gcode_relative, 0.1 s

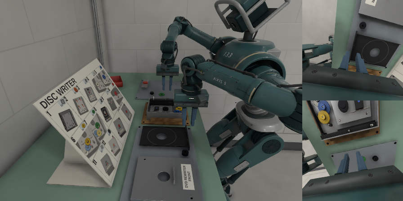R 386 6 69, 1 1 -100, 100 1 1, 22. L 306 339 76, 0 0 -100, 100 1 0, 19. Base. Camera 385 914 448, 8 -89 -45, -100 -9 -1

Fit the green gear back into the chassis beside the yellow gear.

T1 G91 G1 X8.5 Y-16.1 Z-1.4
